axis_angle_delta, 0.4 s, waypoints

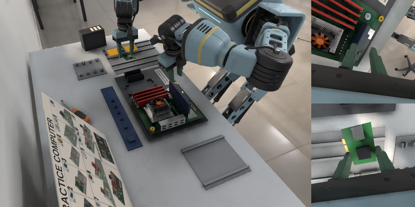R 514 -162 76, 10 8 -99, 98 15 11, 51. L 429 195 155, -16 -14 -98, -95 -25 19, 30. Base. Camera 811 910 732, -29 -69 -66, -92 40 -2

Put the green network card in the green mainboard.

right position: -0.6 2.7 0.3; rotation: 0.32 -0.51 0.80 9.5; gripper: 4.5
left position: 0.2 -1.1 0.1; rotation: -0.32 0.54 0.78 9.8; gripper: 3.2
